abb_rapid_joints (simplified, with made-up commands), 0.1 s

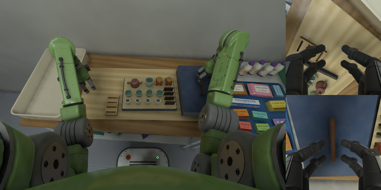R joints 19 -7 80 40 120 147 12, 505 -342 157, 0 0 -100, 2 100 0, 30, tips 19 -23 147, 18 23 147, -18 23 147, -18 -23 146. L joints 14 -23 88 51 67 -155 -95, 464 288 161, 1 -1 -100, 85 53 0, 32, tips 18 24 146, 18 -24 146, -18 -24 147, -18 24 146. Torso joints 680. Base. Head 0 62. Camera 97 0 747, 47 0 -88, 0 -100 0
T_ROB_R: MoveAbsJ [18.8,-7.0,80.1,39.6,120.3,147.4,12.4], v10, fine, tool0;
T_ROB_R: g_MoveTo 30.0;
T_ROB_R: Set_thumb [18.9,-23.0,147.0];
T_ROB_R: Set_index [18.4,23.0,146.7];
T_ROB_R: Set_middle [-18.4,23.4,146.5];
T_ROB_R: Set_ring [-18.4,-23.0,146.4];
T_ROB_L: MoveAbsJ [13.8,-23.5,88.5,50.7,66.7,-154.8,-95.4], v10, fine, tool0;
T_ROB_L: g_MoveTo 32.0;
T_ROB_L: Set_thumb [18.4,23.9,146.5];
T_ROB_L: Set_index [18.4,-24.1,146.3];
T_ROB_L: Set_middle [-18.4,-24.3,146.7];
T_ROB_L: Set_ring [-18.4,24.4,146.5];
Set_torso [679.8];
Set_base [0.0,0.0,0.0];
Set_head [0.1,62.0];

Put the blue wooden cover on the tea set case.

T_ROB_R: MoveAbsJ [18.8,-7.0,80.1,39.6,120.3,147.4,12.5], v10, fine, tool0;
T_ROB_R: g_MoveTo 30.1;
T_ROB_R: Set_index [18.4,23.4,146.7];
T_ROB_R: Set_middle [-18.4,24.0,146.5];
T_ROB_R: Set_ring [-18.4,-23.2,147.2];
T_ROB_L: MoveAbsJ [21.2,-21.1,86.6,50.5,67.8,-156.8,-102.9], v300, fine, tool0;
T_ROB_L: g_MoveTo 31.8;
T_ROB_L: Set_thumb [18.4,23.7,146.5];
T_ROB_L: Set_index [18.4,-23.9,146.2];
T_ROB_L: Set_middle [-18.4,-24.8,146.7];
T_ROB_L: Set_ring [-18.4,23.8,146.3];
Set_base [0.1,0.0,0.0];
